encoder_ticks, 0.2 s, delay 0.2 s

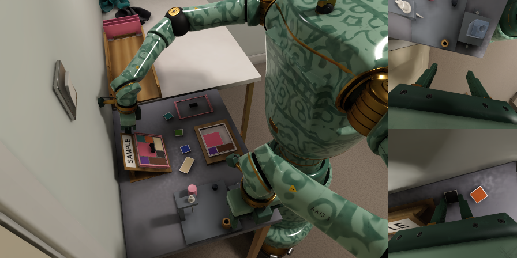R joints 95 23 -102 69 -123 79 -150, 643 -155 20, 20 -1 -98, -3 -100 0, 28. L joints 110 74 -100 133 123 -105 2, 381 300 132, 0 0 -100, -100 1 0, 70. Torso joints 247. Base. Camera 547 514 746, -14 -64 -76, -96 27 -5
3128,2304,888,2828,652,2944,336,28,3295,2885,914,3563,3449,851,2074,70,247,0,0,2048

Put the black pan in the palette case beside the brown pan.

3175,2314,887,2861,652,2995,384,18,3294,2885,914,3563,3449,852,2074,70,247,0,0,2048
